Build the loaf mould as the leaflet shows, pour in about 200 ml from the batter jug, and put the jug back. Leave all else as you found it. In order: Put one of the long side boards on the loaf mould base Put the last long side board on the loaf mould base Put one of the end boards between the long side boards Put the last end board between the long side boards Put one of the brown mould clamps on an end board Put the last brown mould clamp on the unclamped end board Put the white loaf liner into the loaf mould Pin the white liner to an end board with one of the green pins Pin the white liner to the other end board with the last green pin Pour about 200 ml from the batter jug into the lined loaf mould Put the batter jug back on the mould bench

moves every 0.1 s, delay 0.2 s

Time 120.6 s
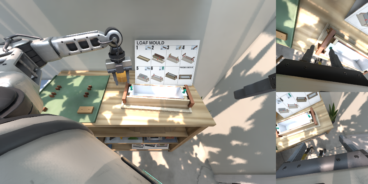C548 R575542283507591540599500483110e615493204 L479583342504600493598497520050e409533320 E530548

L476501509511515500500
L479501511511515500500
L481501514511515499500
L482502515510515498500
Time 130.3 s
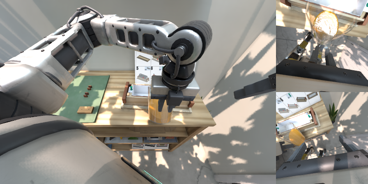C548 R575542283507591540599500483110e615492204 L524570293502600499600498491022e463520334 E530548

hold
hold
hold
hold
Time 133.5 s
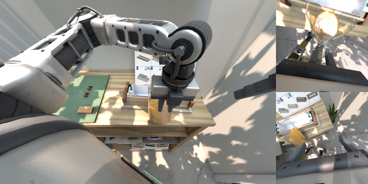C548 R575542283507591540599500483110e615492204 L524570293502600499600498491022e463520334 E530548

hold
hold
hold
hold
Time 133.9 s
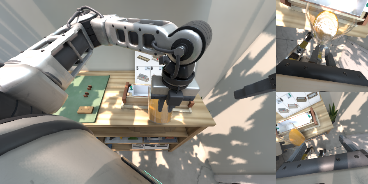C548 R575542283507591540599500483110e615492204 L524570293502600499600498491022e463520334 E530548

hold
hold
hold
hold
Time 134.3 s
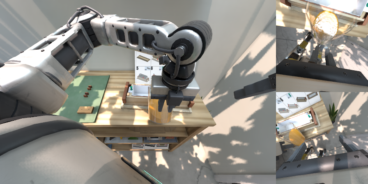C548 R575542283507591540599500483110e615492204 L524570293502600499600498491022e463520334 E530548

hold
hold
hold
hold
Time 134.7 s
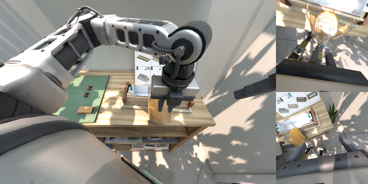C548 R575542283507591540599500483110e615492204 L524570293502600499600498491022e463520334 E530548

hold
hold
hold
hold
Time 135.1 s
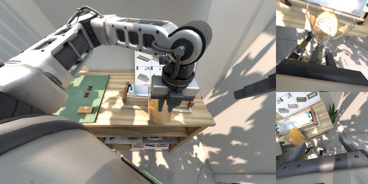C548 R575542283507591540599500483110e615492204 L524570293502600499600498491022e463520334 E530548

hold
hold
hold
hold
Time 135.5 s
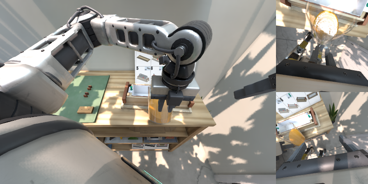C548 R575542283507591540599500483110e615492204 L524570293502600499600498491022e463520334 E530548

hold
hold
hold
hold
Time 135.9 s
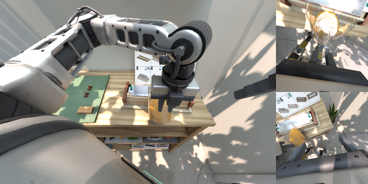C548 R575542283507591540599500483110e615492204 L524570293502600499600498491022e463520334 E530548

hold
hold
hold
hold
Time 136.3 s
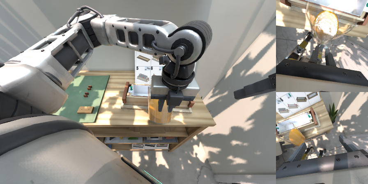C548 R575542283507591540599500483110e615492204 L524570293502600499600498491022e463520334 E530548

hold
hold
hold
hold
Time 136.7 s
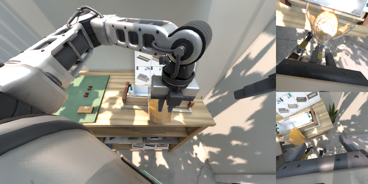C548 R575542283507591540599500483110e615492204 L524570293502600499600498491022e463520334 E530548

hold
hold
hold
hold
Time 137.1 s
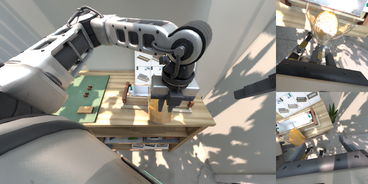C548 R575542283507591540599500483110e615492204 L524570293502600499600498491022e463520334 E530548

hold
hold
hold
hold
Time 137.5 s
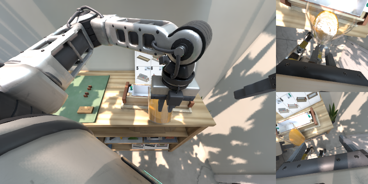C548 R575542283507591540599500483110e615492204 L524570293502600499600498491022e463520334 E530548

hold
hold
hold
hold
